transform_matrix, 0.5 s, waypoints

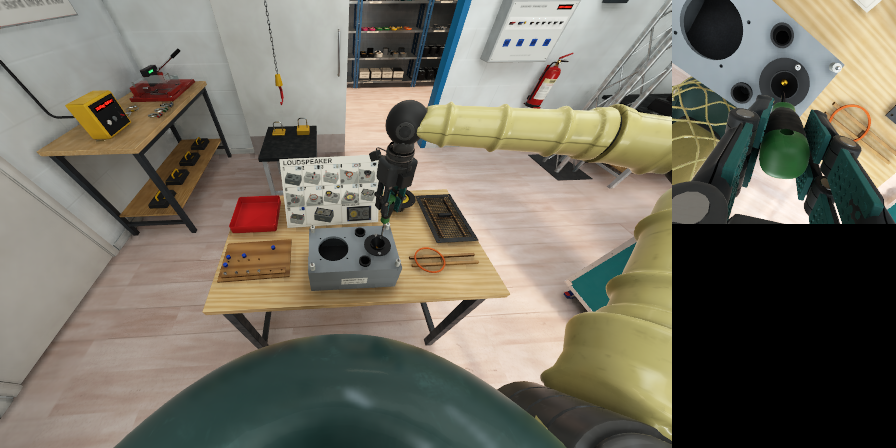R 585 -198 337, -1 0 -100, 33 -94 0, 31. Base. Head -5 48. Camera 129 -8 776, 67 -6 -74, -9 -100 0
matrix: 0.943 0.333 -0.007 0.585 0.333 -0.943 -0.004 -0.198 -0.008 0.002 -1.000 0.337; gripper: 0.031
base: 0.000 0.000 0.000
head: -0.087 0.838

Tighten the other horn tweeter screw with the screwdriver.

matrix: 0.215 0.977 -0.003 0.603 0.977 -0.215 -0.006 -0.199 -0.006 -0.002 -1.000 0.337; gripper: 0.000
head: -0.086 0.838
